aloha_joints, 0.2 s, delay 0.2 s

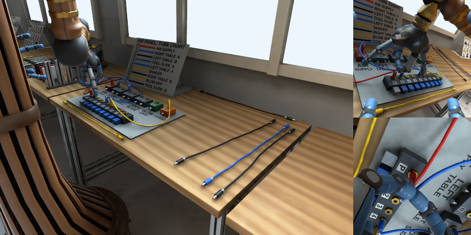R joints -79 1 19 98 0 -99 75, 304 164 94, 0 0 -100, 97 -24 0, 0, tips 0 -6 162, 121 0 175, 0 7 162, -121 0 174. L joints 13 -56 33 98 126 -90 34, 122 298 244, 84 -55 2, -19 -26 95, 195, tips 0 110 179, 110 0 179, 0 -109 179, -109 0 179. Torso joints 622. Camera -220 -1006 505, 63 64 -44, 72 -70 0
[0.228, -0.974, 0.575, 1.709, 2.197, -1.566, 0.585, 1.00, 0.000, 0.110, 0.179, 0.110, 0.000, 0.179, 0.000, -0.109, 0.179, -0.109, 0.000, 0.179, -1.386, 0.012, 0.323, 1.718, -0.005, -1.724, 1.307, 0.00, 0.000, -0.006, 0.162, 0.121, 0.000, 0.175, 0.000, 0.007, 0.162, -0.121, 0.000, 0.174, 0.622]

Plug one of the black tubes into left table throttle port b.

[0.227, -0.973, 0.576, 1.708, 2.197, -1.567, 0.585, 1.00, 0.000, 0.110, 0.179, 0.110, 0.000, 0.179, 0.000, -0.110, 0.179, -0.110, 0.000, 0.179, -1.385, 0.015, 0.321, 1.726, -0.006, -1.738, 1.308, 0.00, 0.000, -0.004, 0.160, 0.121, 0.000, 0.175, 0.000, 0.003, 0.159, -0.121, 0.000, 0.174, 0.622]
